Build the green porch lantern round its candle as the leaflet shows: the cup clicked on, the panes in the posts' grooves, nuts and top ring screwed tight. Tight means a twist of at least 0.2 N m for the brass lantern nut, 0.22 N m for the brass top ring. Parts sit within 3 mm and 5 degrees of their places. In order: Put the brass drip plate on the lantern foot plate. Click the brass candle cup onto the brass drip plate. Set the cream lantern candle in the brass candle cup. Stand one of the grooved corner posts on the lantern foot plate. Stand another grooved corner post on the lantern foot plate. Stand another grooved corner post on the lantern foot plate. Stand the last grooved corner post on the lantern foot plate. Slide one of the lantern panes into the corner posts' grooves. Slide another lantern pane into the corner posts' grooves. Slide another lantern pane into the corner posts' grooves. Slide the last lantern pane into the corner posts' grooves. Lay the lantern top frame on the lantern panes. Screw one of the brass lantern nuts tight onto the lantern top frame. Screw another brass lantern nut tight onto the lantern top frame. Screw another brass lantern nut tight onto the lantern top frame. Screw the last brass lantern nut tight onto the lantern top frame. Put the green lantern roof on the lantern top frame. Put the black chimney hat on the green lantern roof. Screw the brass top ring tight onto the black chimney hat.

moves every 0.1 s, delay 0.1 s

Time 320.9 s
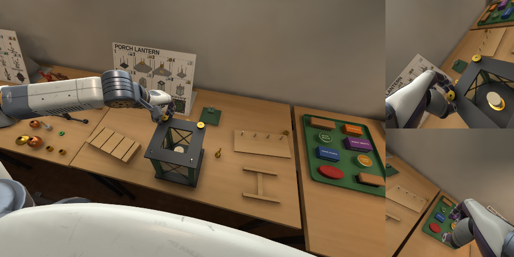C555 R620587296500600500526500597022t515521624i515573625m506543574r490540566l479540559e634549192 L474618343500600500446499416031t515476625i524430625m506430625r490460566l479461559e380566302 E514555

L501500501500444500500t500494500i500505500m500505500
L501500500500443501500e550525535
L500500499500460501500i500505500m500505500e539508527
L500500500500502502500t500498499i500501500m500501500e500487505
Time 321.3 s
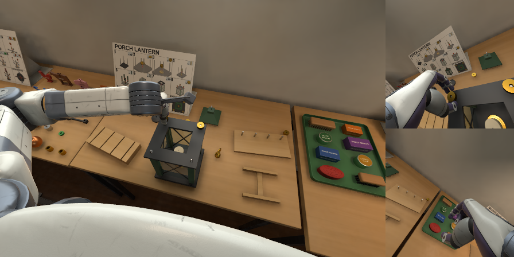C555 R620588296500600500526500597022t515521624i515573625m506543574r490540566l479540559e634549192 L474618344501600500521500402024t515472625i524434625m506434625r490460566l478461560e395576314 E514555

L499500500500538501500t500493498i500502499m500502499r500500499l501500499e467481480
L498500499500554501500t501487497i499504499m500505498r500500497l501500497
L498500499500556500500t501483495i499506498m500507497
L499500500500554500500r500500497l501500497
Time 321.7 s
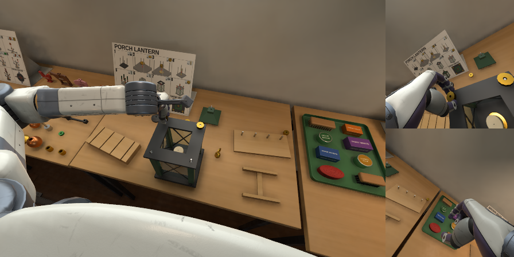C555 R620587296500600500526500597022t515521624i515573625m506543574r490540566l479540559e634549192 L474618343500600500480500402018t517469624i523437625m506436625r490460564l479461558e384568307 E514555

L499500501500551500500t498486495i499507498m500508497r500500497l501500498
L499500502500548499500t498488496l500500498
L499500502500544499500i500506499m500507498r500500497l500500498
L499499502500543499500t497488496i500505499l500500498
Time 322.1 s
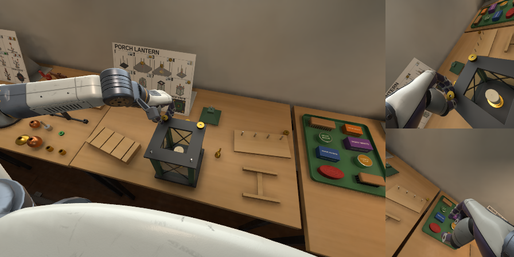C555 R620587296500600500526500597022t515521624i515573625m506543574r490540566l479540559e634549192 L474618343499600500426499433017t518468624i523437624m506436625r490460561l479460555e378563300 E514555

L500499502500543499500m500506498r500499497l500499498
L500500502500543499500t497489497i499504499l500499498
L500500502500547499500t497490497m500505498r500499498l500499498
L501500501499553499500t497491497i499503499r500499498e524506526
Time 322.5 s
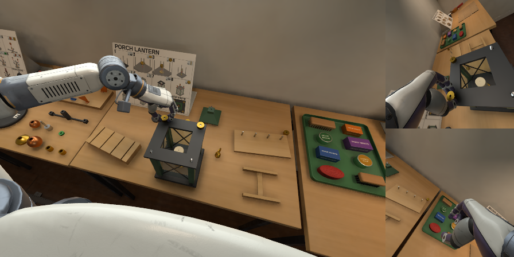C555 R620587296500600500526500597022t515521624i515573625m506543574r490540566l479540559e634549192 L474618343499600500400499494017t517468624i524437625m507436625r490459558l479460553e381564304 E514555

L501500502499556499500t497492498l500499499
L502499502499558499500i500502499r499499499l500499499
L502499501500558500500r499499499
L502500500500558500500m499504499e543499532
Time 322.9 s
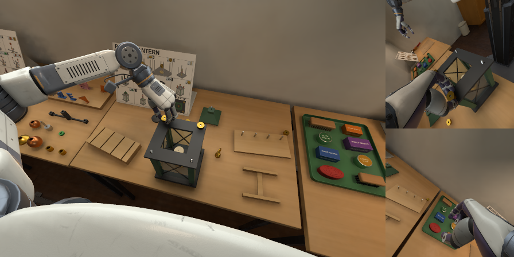C555 R620588296500600500526500597022t515521624i515573625m506543574r490540566l479540559e634549192 L474618343500600500419500559018t517469624i523437625m507436625r490458556l478459551e391566313 E514555

L502500500499557500500t499496499i500501500m500502499
L502499500499557500500t500500499i500499500m500499500r501501500e542494525
L502499500499531500500t500502500i500497500m501497500
L502499500499486500500t500504500i500495500m500495500
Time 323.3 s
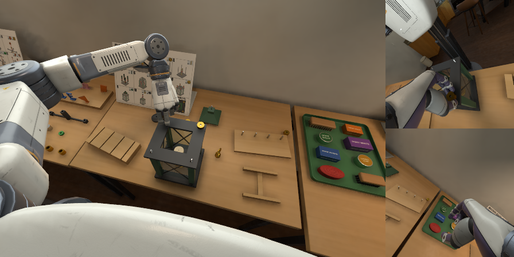C555 R620587296500600500526500597022t515521624i515573625m506543574r490540566l479540559e634549192 L474618343500600501494499600020t517471624i524436625m506435625r490458556l478458551e409565325 E514555

L500500499499469500500t499503500m500496500
L499500499500481500500i500498500m500498500
L500500500500495499500t499502500i500499500m500499500r500501502l500502504
Lt499502500r499500505l500501503
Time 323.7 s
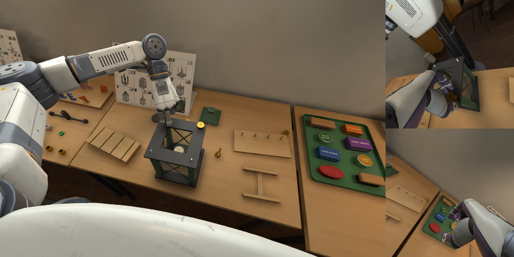C555 R620587296500600500526500597022t515521624i515573625m506543574r490540566l479540559e635549192 L474618344500600500467500594027t517474624i524432625m507431625r491459556l478458551e405566323 E514555

Lt499502500i500498500r499501505l501502506
L500499499500500500500l501500503
Li500499501r500500505l500500503
L499500500500486500500l500500502
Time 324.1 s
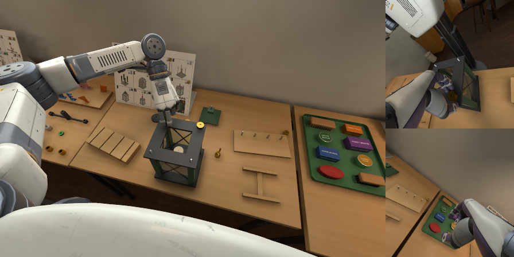C555 R620587296500600500526500597022t515521624i515573625m506543574r490540566l479540559e634549192 L474618343500600500467500594030t516476624i524431625m507431625r490460561l479460556e404566322 E514555

L500501501500464500500e473497483
L500501500500448500500r500500502
L499500499500443500500l500500501
L499500499500443500500
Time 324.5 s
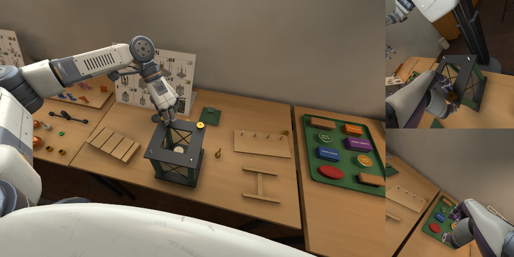C555 R620588296500600500526500597022t515521624i515573625m506543574r490540566l479540559e634549191 L474618343499600500431500572030t516476624i524430626m507431625r490460565l478460558e395565317 E514555

L500499500501445499500e466488469
L501499500501448499500l501501501
L501499500501454499500
L501500499500458499500
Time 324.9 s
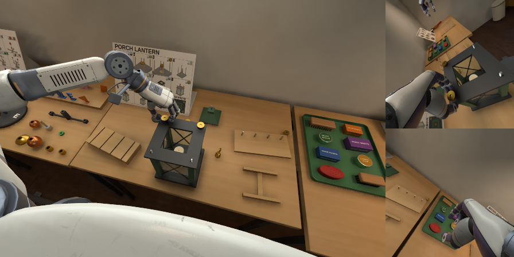C555 R620587296500600500526500597022t515521624i515573625m506543574r490540566l479540559e634549192 L474618344499600500400499494030t516476624i524430626m507430625r490460566l479461560e380561303 E514555

L501500499500459499500e491503488
L501500499500458500500e497513493
L500500500500457500500e503519498
L500500501500454500500
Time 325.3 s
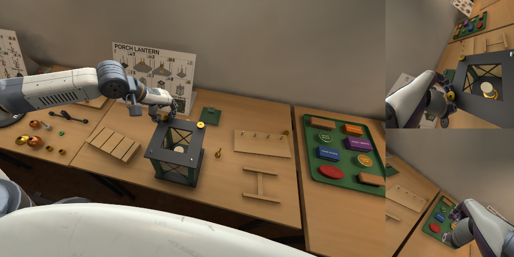C555 R620587296500600500526500597022t515521624i515573625m506543574r490540566l479540559e634549192 L474618343500600499416499446030t516476624i524430626m507430625r490460566l479461560e378562300 E514555

L500500501501452500500
L501499501501448501500
L501500501500445501500t499499501i500503500m500502501
L501500501500443501500t499496501i500506500m500504501
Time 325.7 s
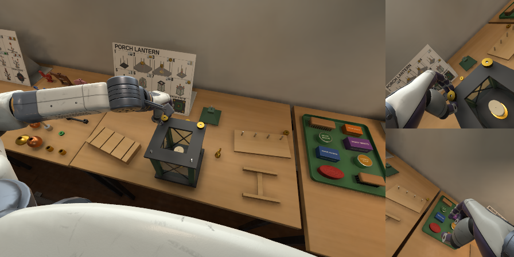C555 R620587296500600500526500597022t515521624i515573625m506543574r490540566l479540559e634549192 L474618343500600500469500405030t516476624i524430626m507430625r490460566l479461560e384571305 E514555

L501501500500444501500t499496500m500505500e552522534
L500500499500475501500i500502499m500502499e524499519
L500500499500518502500t501492498i500504499m500504499r500500499l500500499
L498500499499547501500t501488497i499506498m499506498r500500497l500500497
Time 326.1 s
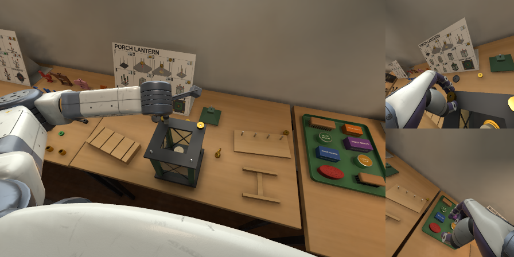C555 R619588296500600500526500597022t515521624i515573625m506543574r490540566l479540559e634549191 L474618343501600500533500406022t515472624i524436625m507434625r490460566l479461560e399578315 E514555

L498500499500556501500t501482495i499508498m499508497l501500497
L498500500500556500500t500485495r500500497
L498500500500554500500t498487496r500500497l501499497
L498500501500550500500t497489497i499506499m500506498
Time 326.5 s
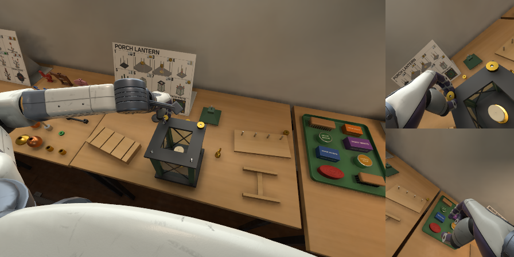C555 R620587296500600500526500597022t515521624i515573625m506543574r490540566l479540559e634549192 L475618343499600500463499407016t518468624i524438625m506436625r490460563l479461557e383569305 E514555

L499500501500545499500t497490497r500500497
L499500502500543499500t497492498i499504499m500505499r500500497l500500498
L499500502500543499500t497493498i499503499m500503499l500500498
L499500502500542499500t497495498i500502499r500499497l500500498
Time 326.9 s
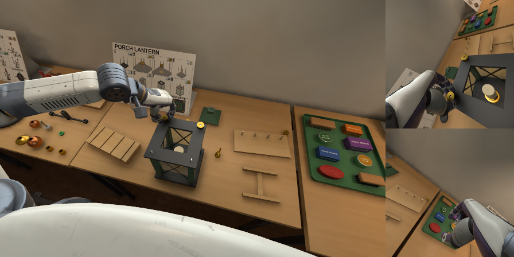C555 R620587296500600500526500597022t515521624i515573625m506543574r490540566l479540559e634549192 L474618343499600500413499450017t516469624i524438625m506436625r490460560l479460554e378564300 E514555

L500500502499544499500t497496499i500501499m500502499l500499499
L500500502499548500500t497497499r500498499
L500500502500554500500t497495499i499502500m500503499e528507529
L501500502500557499500t497493498i499503500m500504499l500499500
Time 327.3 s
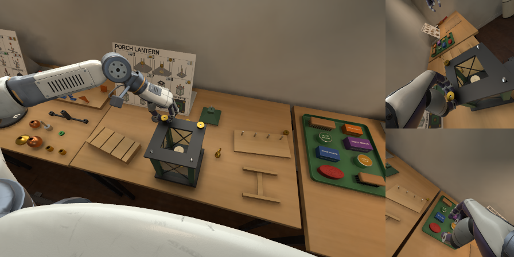C555 R620587296500600500526500597022t515521624i515573625m506543574r490540566l479540559e634549192 L474618343499600500401499511018t516470624i524438625m506436625r490459557l479460552e382565305 E514555

L501500502499559499500t497491497i499504499m500505498r499499499
L502500501499558500500t497492498l500499499e544503534
L502499501499558500500t498494499i500503499m500503499r500499499e544495532
L502499501499559500500t500498500i500501500m500501500r501500500
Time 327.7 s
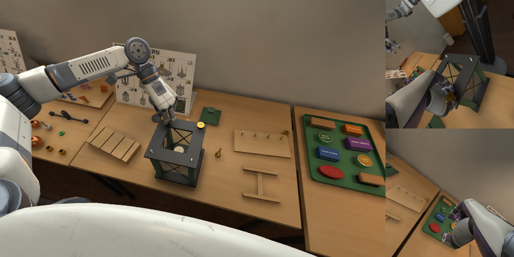C555 R620587296500600500526500597022t515521624i515573625m506543574r490540566l479540559e634549192 L474618343500600501439500579017t516470624i523438625m506436625r490458557l478458552e397568317 E514555

L503499501499550500500t500501500i500498500m500499500l500501501e537491522
L503500500499512500500t500503500i500496500m500497500r500501501e511489508
L502500499500471500500t499505500i500495500m500494500
L499500499500449500500m500496500
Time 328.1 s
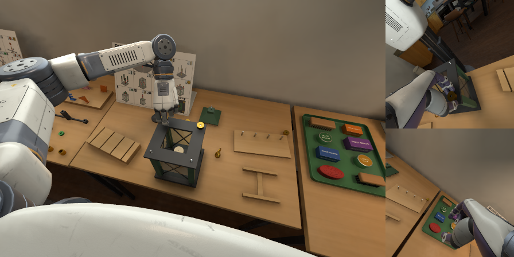C555 R619588296500600500526500597022t515521624i515573625m506543574r490540566l479540559e633549192 L474618344500600500484500599023t516473624i524435625m506434625r491458557l478459552e405564324 E514555

L498499499500444500500
L499499500499443500500i500498500r500500502l501501502
L501499500500444499500t499501500i500498500l501501504
L501499500500443499500m500499500r500501506l500501503
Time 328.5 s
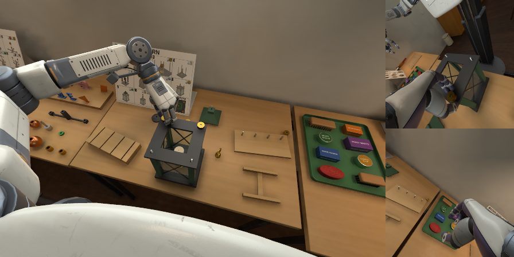C555 R620587296500600500526500597022t515521624i515573625m506543574r490540566l479540559e634549192 L474618344499600500419499558029t516475624i524432625m506431625r490459559l478460553e390565312 E514555

L501499499500444499500e467487469
L500499499500450499500r500501505l500500502
L501499500501455499500
L501500500501459499500
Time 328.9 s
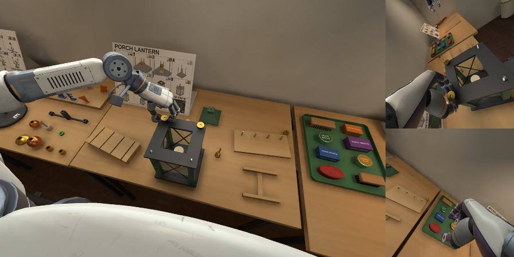C555 R620587296500600500526500597022t515521624i515573625m506543574r490540566l479540559e634549192 L474618344499600499400499494031t515476624i524430625m506430625r490460564l478460556e381561304 E514555

L501500499500460500500l500500502e494505491
L501500499500460500500e499516495
L501500500500457500500r500500501e505526500
L500500501500451500500l501500501e513530508
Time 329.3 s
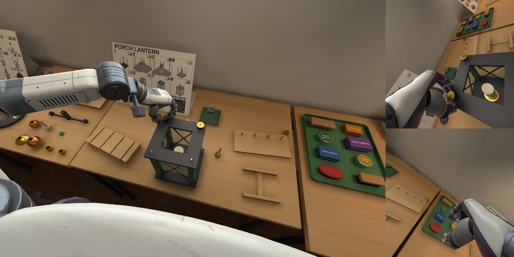C555 R620587296500600500526500597022t515521624i515573625m506543574r490540566l479540559e634549192 L474618343499600499420499441031t515476624i524430625m506430625r490460565l478460559e378563300 E514555

L500499501501455500500
L500499501501473500500
hold
hold
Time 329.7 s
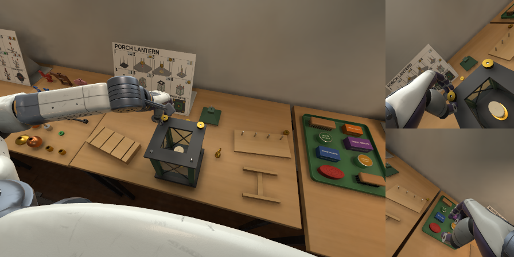C555 R620587296500600500526500597022t515521624i515573625m506543574r490540566l479540559e634549192 L474617343501600500465500406031t515476624i524430625m506430625r490460566l479461559e382572303 E514555

L500500500
L500500500500498500500t500496500i500503500m500503500
L501501500500482500500t500495500i500504500m500504500
L501501500500463500500t500495500i500504500m500504500
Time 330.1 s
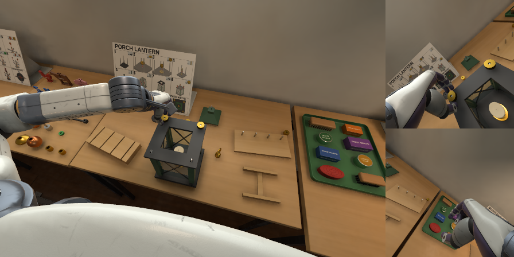C555 R620587296500600500526500597022t515521624i515573625m506543574r490540566l479540559e634549192 L474618343500600500468500405028t515474624i524432625m506431625r490460566l479460559e385574305 E514555

L501500500500483501500t500496500i500504500m500504500
L501500500500522501500t500496499i500501500m500501500r500500499
L498500500500546501500t501491497i499503499m500503499r500500497l500500498
L497500500500552500500t501484495i499505498m500505497
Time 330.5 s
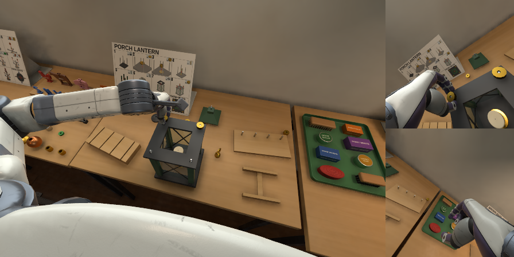C555 R619588296500600500526500597022t515521624i515573625m506543574r490540566l479540559e633549192 L474618343499600500470499405021t515471625i524436625m506435625r490460566l479460559e382573303 E514555

L499500501500550499500i499506498m500507497r500500497l500500497e480474484
L500499502500546499500t499487496i499507498m500508497r500500497
L500499502500543499500l501500498
L500499501500543498500t498487496r500500497l501499498
